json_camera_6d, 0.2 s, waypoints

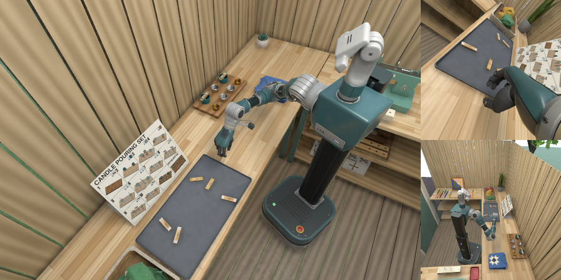R 81 59 1325, 8 60 79, -59 67 -45, 28, tips 15 25 124, 24 69 125, 7 69 125, -10 40 66, -21 39 59. Base. Camera 1187, -6 -61 -79
{"arm": {"position": [0.081, 0.059, 1.325], "rotation": [0.804, 0.431, -0.410, -0.589, 0.670, -0.452], "gripper": 0.028, "thumb": [0.015, 0.025, 0.124], "index": [0.024, 0.069, 0.125], "middle": [0.007, 0.069, 0.125], "ring": [-0.010, 0.040, 0.066], "little": [-0.021, 0.039, 0.059]}, "base": [0.000, 0.000, 0.000]}

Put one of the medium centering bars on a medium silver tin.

{"arm": {"position": [0.081, 0.108, 1.291], "rotation": [0.886, 0.320, -0.335, -0.457, 0.725, -0.516], "gripper": 0.028, "thumb": [0.015, 0.025, 0.124], "index": [0.024, 0.069, 0.125], "middle": [0.007, 0.069, 0.125], "ring": [-0.010, 0.040, 0.066], "little": [-0.021, 0.039, 0.059]}, "base": [0.000, 0.000, 0.000]}
